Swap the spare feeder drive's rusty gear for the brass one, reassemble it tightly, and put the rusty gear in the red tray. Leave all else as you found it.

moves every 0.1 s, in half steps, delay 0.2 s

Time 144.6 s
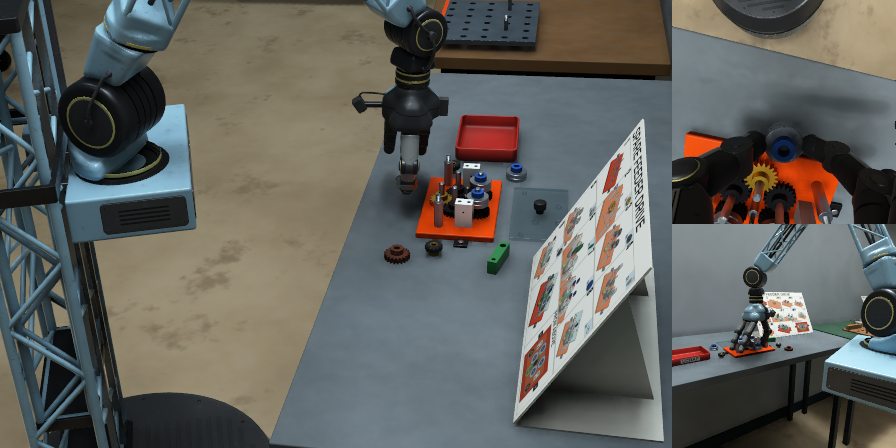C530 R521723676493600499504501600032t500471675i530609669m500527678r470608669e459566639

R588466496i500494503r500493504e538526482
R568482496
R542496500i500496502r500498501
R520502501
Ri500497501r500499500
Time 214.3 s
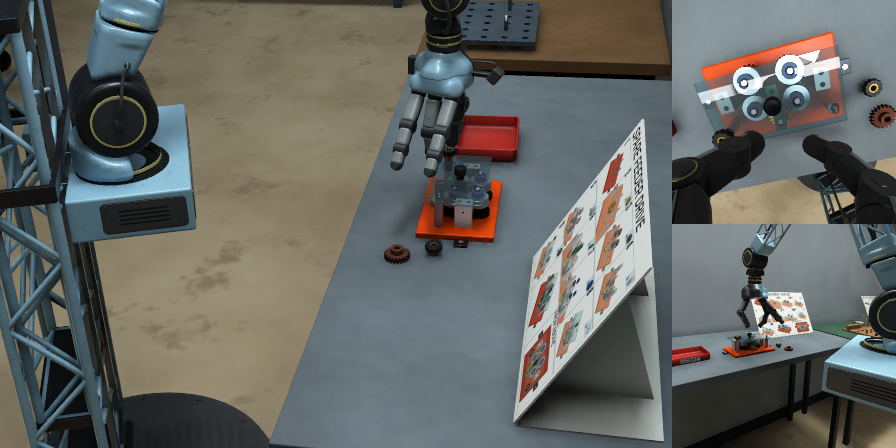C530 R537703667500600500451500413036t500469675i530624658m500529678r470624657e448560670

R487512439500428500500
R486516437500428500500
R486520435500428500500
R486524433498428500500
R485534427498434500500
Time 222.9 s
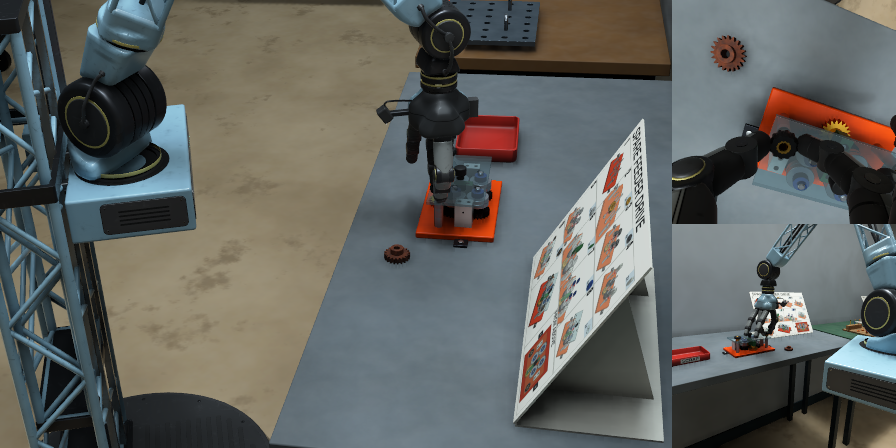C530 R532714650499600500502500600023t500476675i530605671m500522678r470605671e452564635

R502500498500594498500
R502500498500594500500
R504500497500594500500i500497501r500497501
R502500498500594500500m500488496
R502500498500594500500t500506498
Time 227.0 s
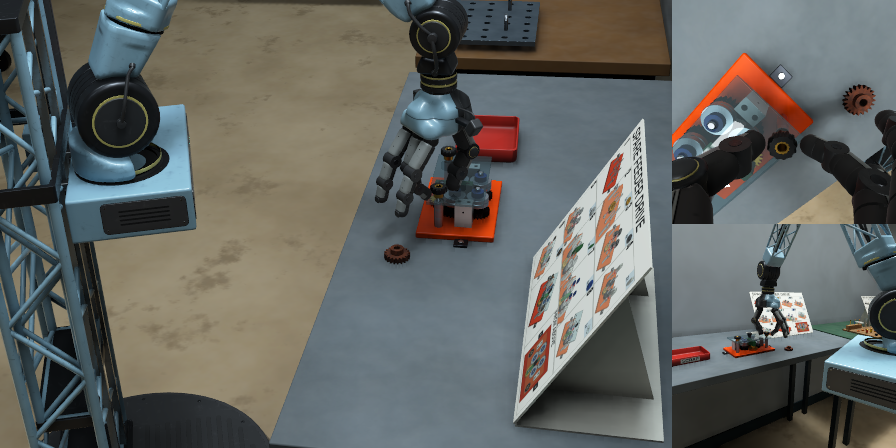C530 R532714649499600499418499443034t500469676i530595676m500527677r470595676e454563671

R500500502500406500500i500515489r500515490
R500498502500408500500i500510492m500501500r500513490
R502498500500408500500i500506495
R500500500500406500500i500504497r500505496
R500500500500406502500
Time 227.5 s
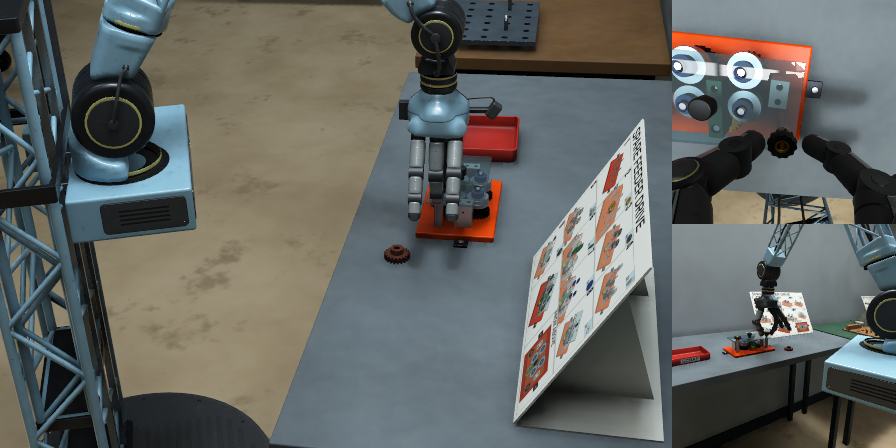C530 R533714649499600499492499400035t500469676i530620660m500528678r470620661e453562664

R500500500500408502500i500501499r500501499
R502500500502408500500
R500500500502408500500
R500500500500408500500i500503497
R500500500500406500500
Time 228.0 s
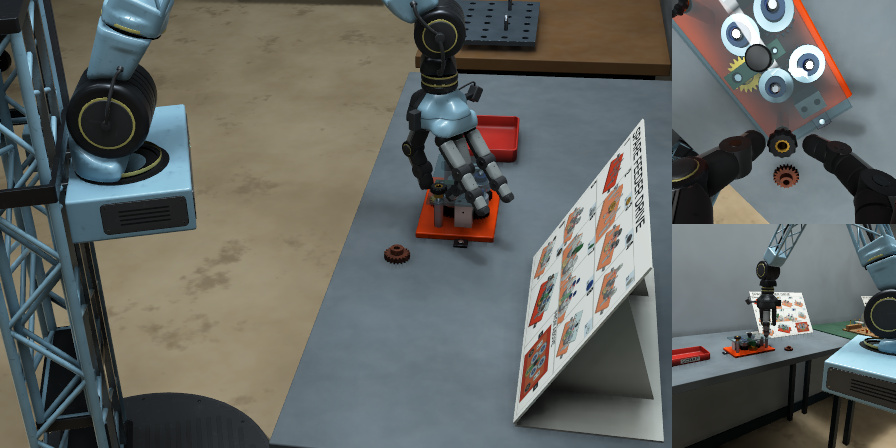C530 R533714650499600500571500430036t500469676i530623659m500529678r470624657e453562657

R500500500500406500500
R500500500500408502500e499500468
R500500502500408502500
R500500500500408500500
R498500500500406500500
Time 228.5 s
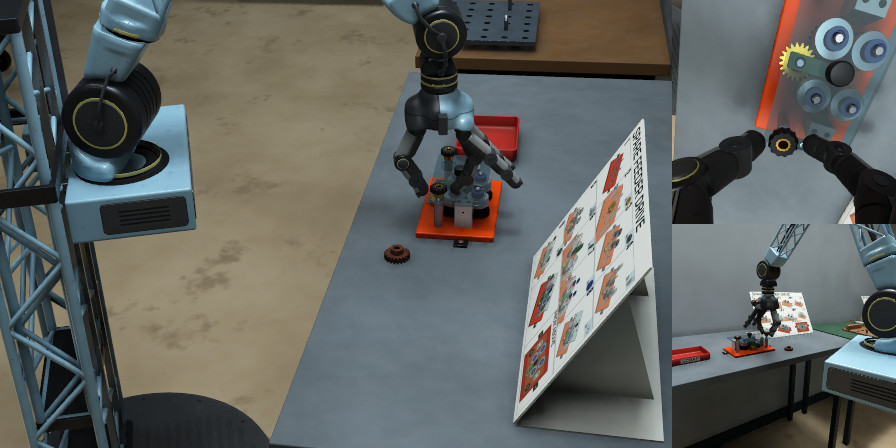C530 R533714650499600500600501510036t500469676i530622659m500529678r470624657e452562650

R498498500500406500500
R500500500500408500500
R500500500500408500500
R500500500500408502500
R500500500500406502500
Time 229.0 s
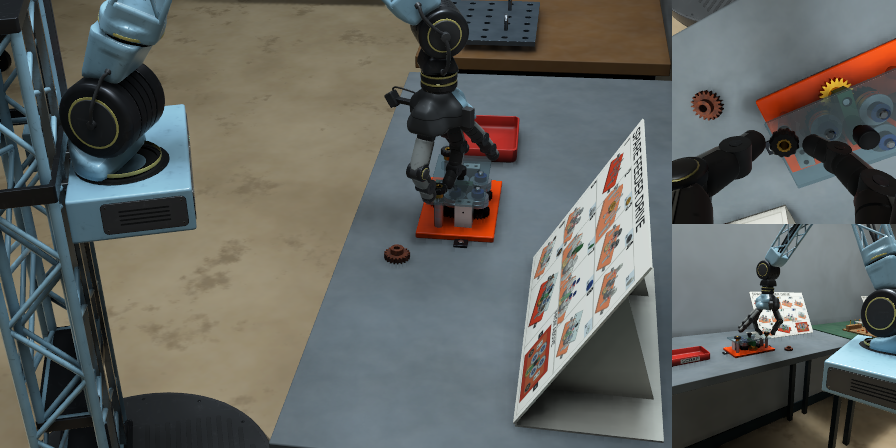C530 R533714650500600499557501583036t500469676i530622659m500529678r470624657e452562642

R500500500500406500500
R498500500500408500500
R498500500502408500500
R500500498502406500500
R500500498500406500500e501510455
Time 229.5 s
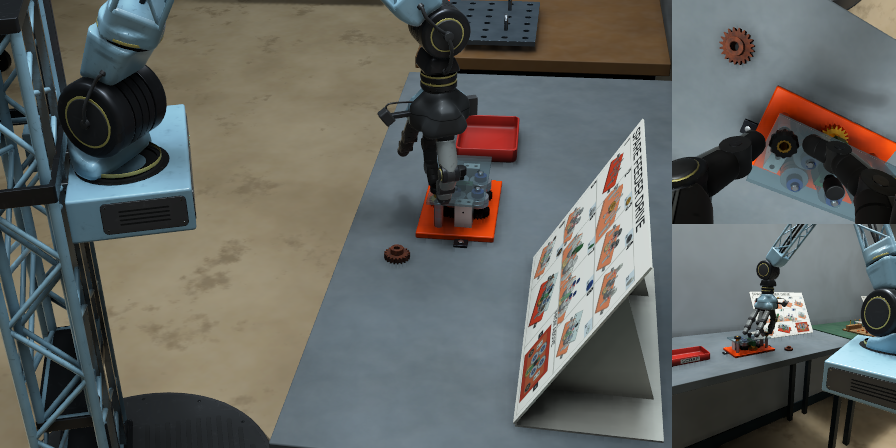C530 R533714650499600499481501598036t500469676i530622659m500529678r470624657e452564634

R498500500500404500500
R500502500500402500500
R500500500500402500500
R500500500500404500500
R500500498500404500500
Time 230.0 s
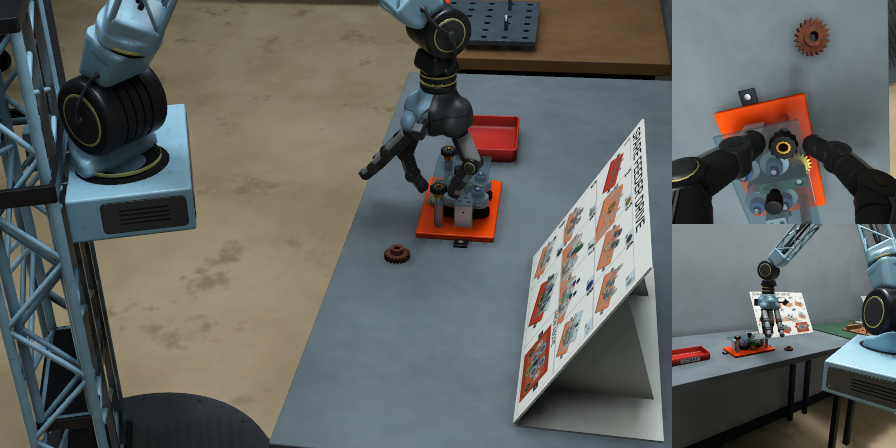C530 R532714650499600500408500539036t500469676i530622659m500529678r470624657e452566623

R500500498500424500500
R500500500500464500500
hold
hold
hold
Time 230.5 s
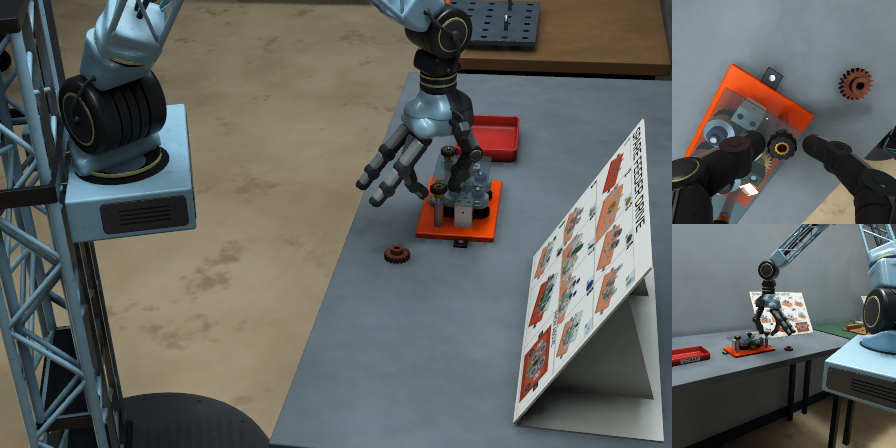C530 R532714649500600500405499469036t500469676i530622659m500529678r470624657e452570613

Rt500504500i500503498m500497500e501506492
Rt500505500m500495500
Rt500505500
R500500502t500501500m500495500
R500500502500504500500t500503499i500500501m500496499r500499501
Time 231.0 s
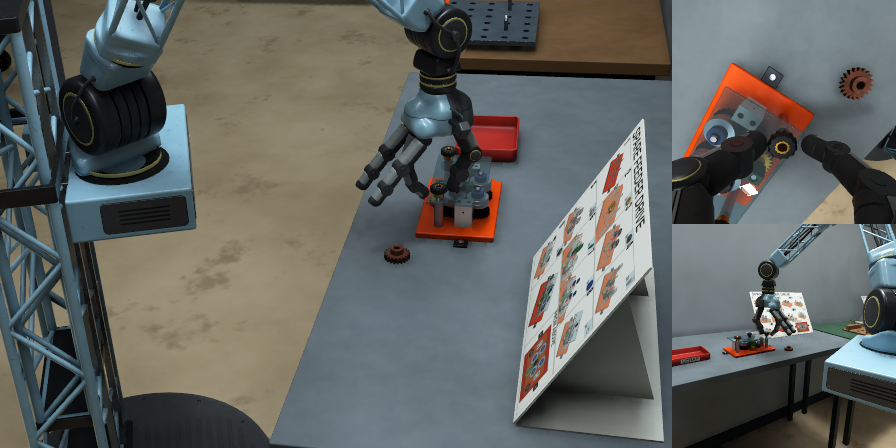C530 R532714649500600500405499470031t500472676i530624658m500526678r470624657e452571612

R500500500500514500500t500508497i500494505m500490496r500494505
R500500500500546500500t500513495i500493506m500483493r500493506
R500500500500580500500t500514495i500490508m500481492r500492506
R500498502500596500500t500514496i500494505m500481493r500492506
R500498502500598500500i500496503r500492506
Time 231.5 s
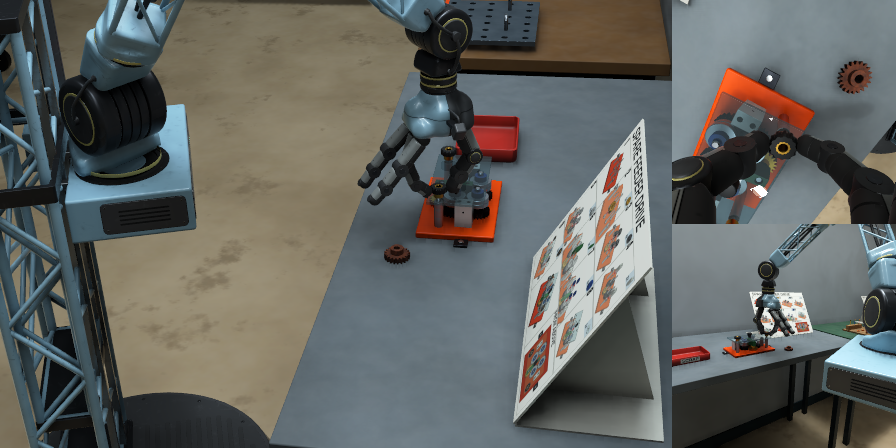C530 R533714649499600500401499485023t500475675i530617663m500522677r470620661e452570614

R500498502500598500500i500498501r500492505
R500498502500596500500i500498501r500492505
R500500502500596500500i500498501r500492505
R502498502500596500500i500495503r500492505
R502498500500596500500i500494503r500492504
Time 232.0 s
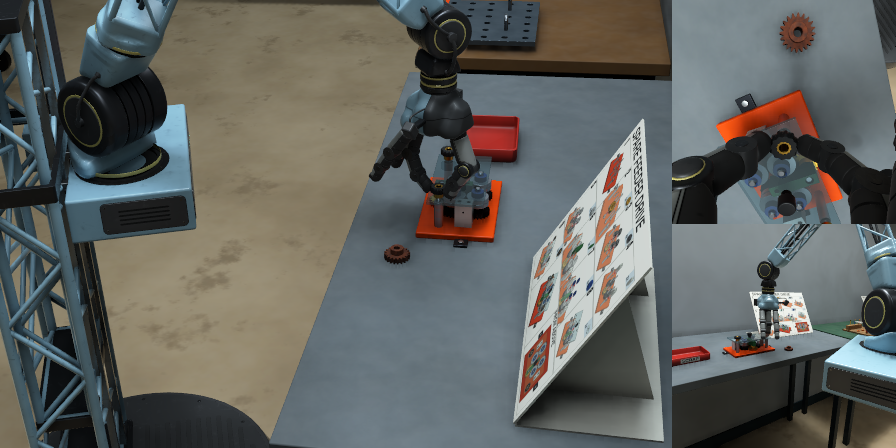C530 R532714650499600500427499568023t500476675i530609670m500522677r470608669e452565627

R502500500500596500500
R502500500500596500500i500496502r500496502
R502498500498596500500i500495503r500496502
R504498499498596500500
R504500499500594500500
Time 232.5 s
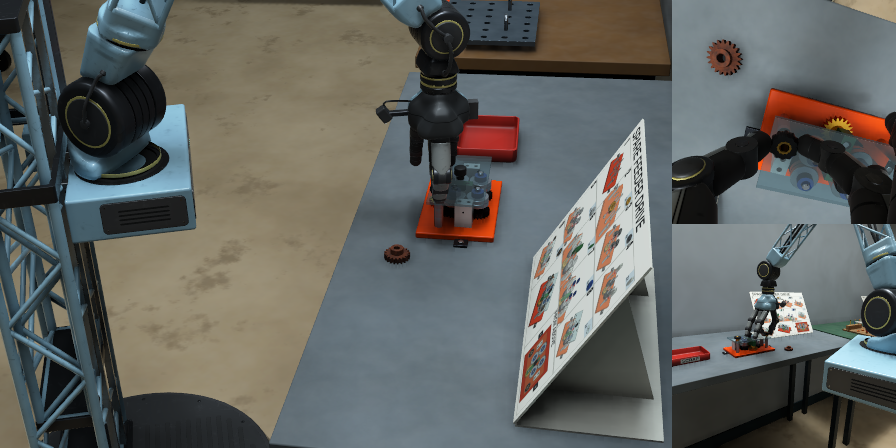C530 R532714650499600500500500600023t500476675i530602673m500522677r470598675e452563637

R504500497500592498500e501498522
R504500497500592498500
R504498497500592500500
R504500497500592500500
R501500496498592500500
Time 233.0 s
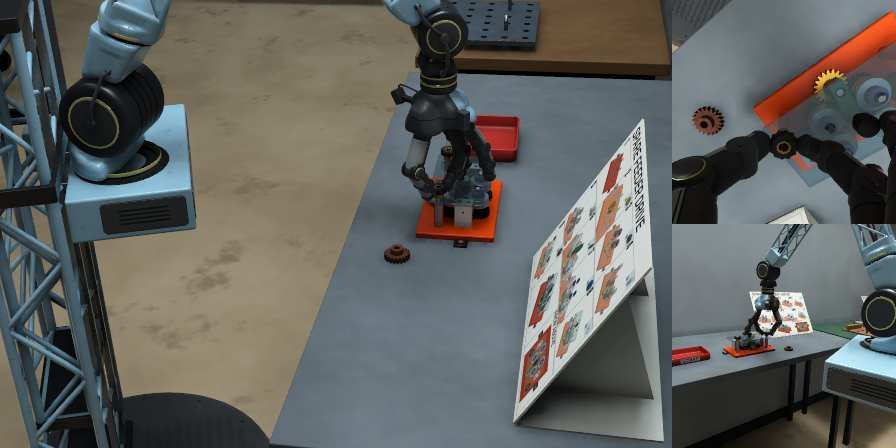C530 R533714650500600500582500557023t500476676i530598675m500522677r470595677e452562644

R501498496498592500500
R501500496500592500500
R501500496500592500500
R501500494500592500500
R499500494500592500500
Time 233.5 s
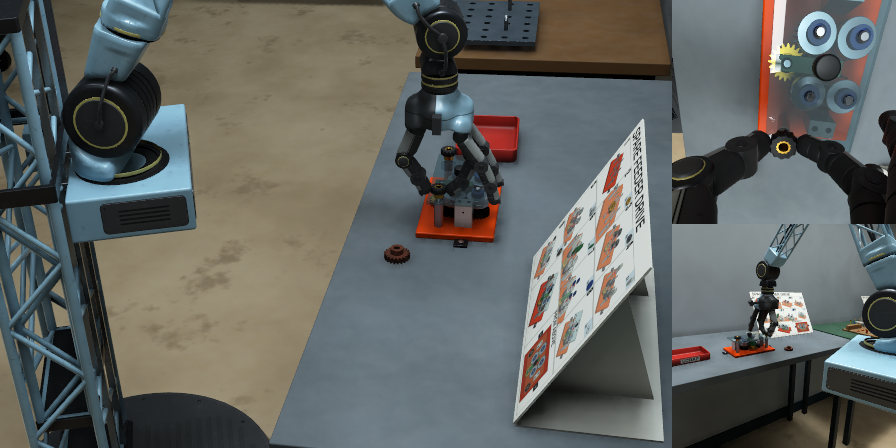C530 R533714650499600500597501475023t500475676i530598676m500521677r470595677e453562652

R499500496498592500500
R499500496498592500500
R497500496498592500500
R497500496500592500500
R497500496500592500500
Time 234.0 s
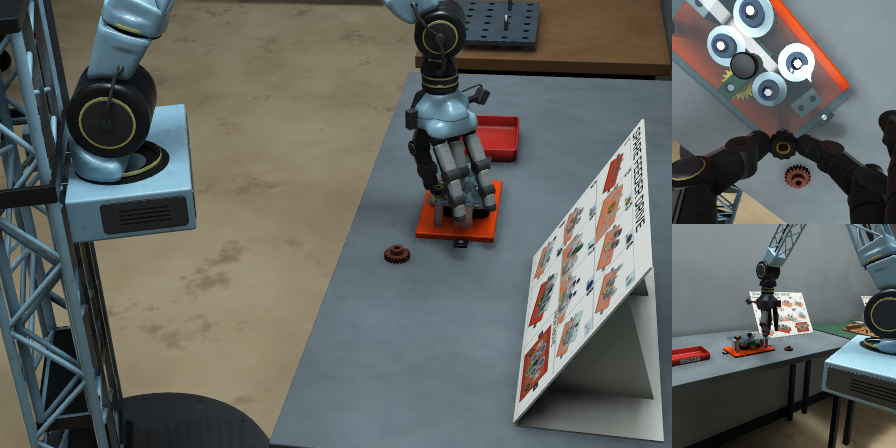C530 R533714650499600500544500410023t500475676i530598676m500521677r470595677e453562659

R497500496500592500500
R497500496498592500500e501502522
R496500499498592500500i500500499m500483494
R496500499500592500500
R496500499500592500500i500499500
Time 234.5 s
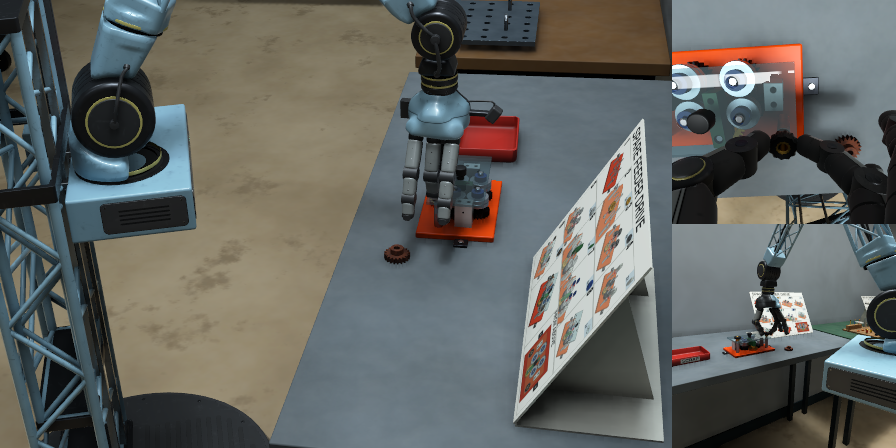C530 R533714650499600500460500408023t500475676i530598676m500521677r470595677e454562665

R498500498500594502500t500513495i500497501
R498500500500596502500
R498500500498596500500m500484494
R498500500498592500500
R498500500500564500500m500483494
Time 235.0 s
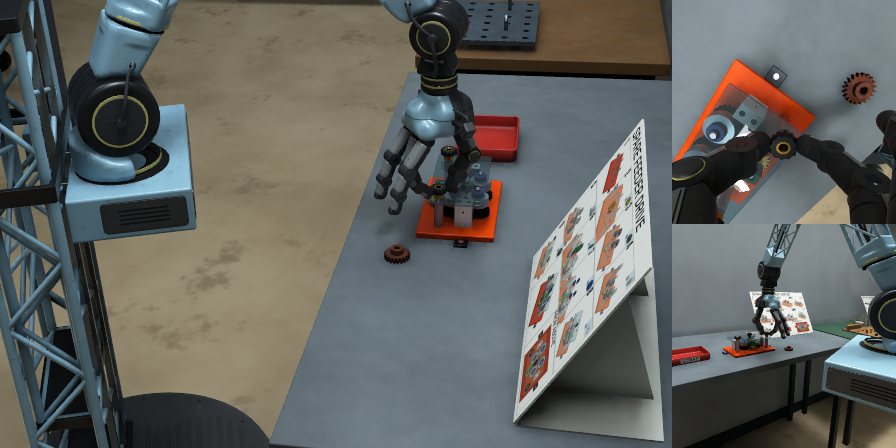C530 R533714649499600500404499472023t500475676i530595676m500521677r470595677e454564673

R498500500500526500500
Rm500482493
hold
Rt500511496m500485494
Rt500505499m500493498
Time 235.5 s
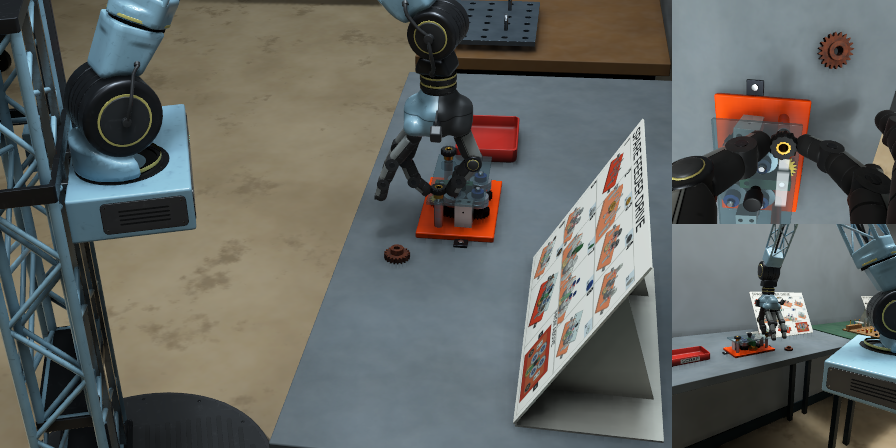C530 R532714650500600500402500519023t500475676i530595676m500522677r470595677e455565679

Rt500499500m500500501
R498500500500494500500m500501500
R500500500500488500500
R500500500500470500500t500500499m500501499
R500500500500446500500t500498500m500502500
R500500498500426500500t500496500m500504500
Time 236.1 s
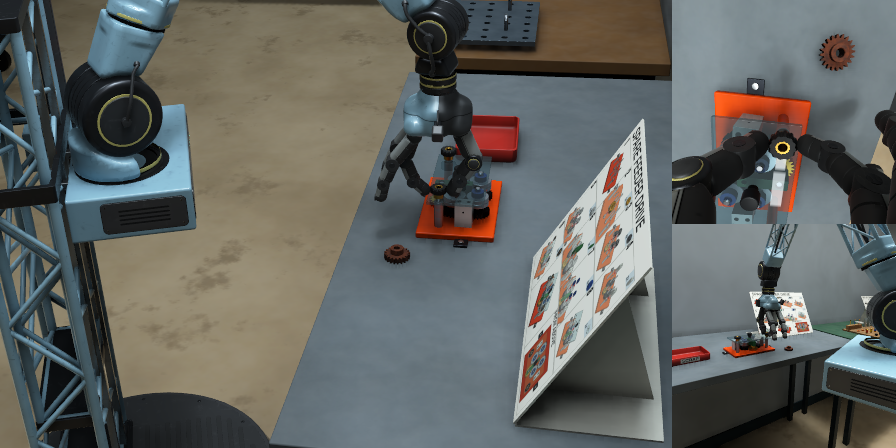C530 R532714650499600500401499514026t500473676i530595676m500523678r470595677e455565678

R500500498500412500500t500496500
R500498500500406500500m500502500
R500498500500406500500t500499500i500512494m500501500r500512493
R502500498500406500500i500517491m500501500r500519490
R502500498500406500500i500517490r500523486
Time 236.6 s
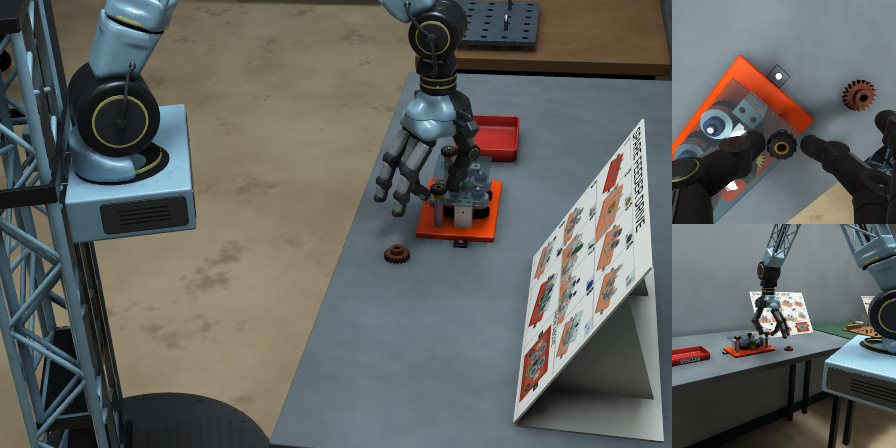C530 R532715649499600500411499455033t500470676i530595676m500527678r470595677e454563671

R500500500500404502500i500516489m500501500r500516489
R500500500500404502500i500513490
R502500500502406500500i500510492r500505495
R502498500502408500500r500504496
R500498500500408500500i500503498r500505496
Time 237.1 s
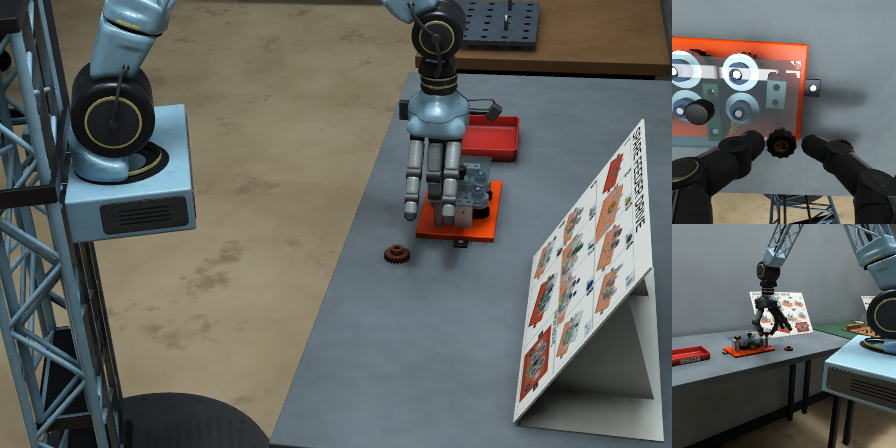C530 R533715649499600499487499401035t500469676i530619662m500528678r470620661e454562664

R500500500500408500500i500502499r500505496
R500500500500408500500r500505496
R500500500500406500500
R500500502500406502500
R500500500500406502500
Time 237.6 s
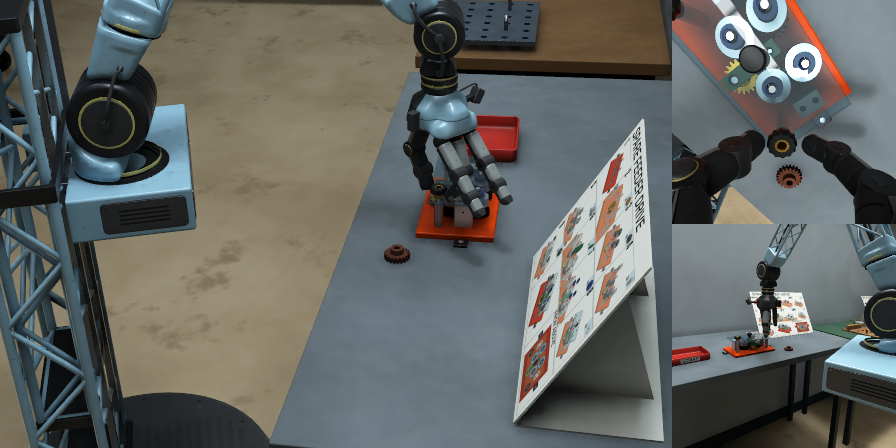C530 R533714649499600499568500426035t500469676i530625657m500528678r470624658e453562657

R500500500502406500500
R500500500502404500500
R500500500500404500500
R500500502500406500500
R500500502500406500500
